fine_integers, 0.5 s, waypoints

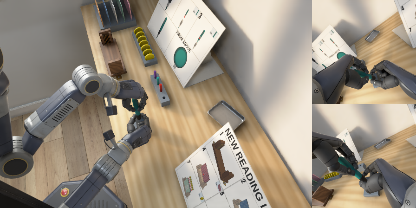R 402 271 848, -7 94 -35, 100 8 0, 3, tips 15 35 124, 16 60 126, 6 45 63, -10 43 56, -22 42 51. L 401 274 903, 0 -1 -100, -93 -36 0, 7, tips 15 -36 123, 23 -54 124, 6 -61 126, -10 -43 56, -22 -42 51. Base. Camera 484 -205 1666, -1 54 -84, 100 -7 -6
40191,27139,84794,-13981,-15068,-9742,283,1501,3470,12391,1564,5996,12571,631,4510,6305,-992,4326,5594,-2186,4158,5117,40117,27448,90255,25857,-17662,112,656,1549,-3602,12340,2348,-5410,12375,571,-6105,12574,-977,-4326,5575,-2161,-4152,5064,0,0,0

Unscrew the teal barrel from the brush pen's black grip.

40363,26850,84837,-14018,-15023,-9754,0,1947,6529,11003,2189,2714,10916,625,4516,6303,-1021,4276,5543,-2125,4084,5146,40141,27570,90236,30655,-6965,34,0,1539,-3881,12242,2308,-5404,12318,517,-5752,12439,-988,-4343,5557,-2116,-4072,5142,-15,2,2
